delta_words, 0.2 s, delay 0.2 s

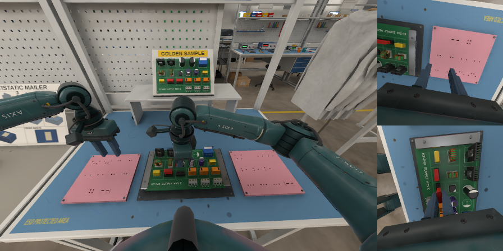R -33 377 264, -9 100 0, -18 -2 98, 11. L -272 349 283, 9 99 -7, -100 9 4, 41. Base. Camera 481, 0 63 78, 100 0 0

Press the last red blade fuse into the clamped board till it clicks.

R right 2 down 22 near 5 tipnear 1 cw 8 tipright 5 close 11 L left 38 down 9 near 8 tipaway 4 cw 15 tipleft 4 B500500500
